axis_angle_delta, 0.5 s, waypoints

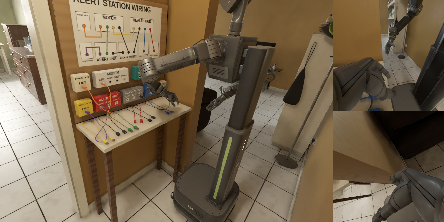R 209 -223 818, -3 94 -33, 70 -21 -68, 81, tips 13 -10 103, 18 89 104, 3 89 105, -11 90 102, -24 88 86. L 295 139 910, -64 -8 -77, -12 99 0, 17, tips 12 -19 105, 13 -60 105, 5 -36 62, -9 -33 55, -18 -33 50. Base. Camera -367 1015 1386, 58 -68 -44, -74 -67 7

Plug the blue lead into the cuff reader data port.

right position: 0.0 0.0 0.0; rotation: 0.33 -0.91 0.23 0.1
left position: 5.5 0.8 -4.0; rotation: 0.02 0.63 -0.78 3.7; gripper: 1.6; thumb: 0.0 0.0 0.0; index: 0.0 0.0 0.0; middle: 0.0 0.0 0.0; ring: 0.0 -0.1 0.0; little: 0.0 0.0 0.0
base: 0.0 0.0 0.0
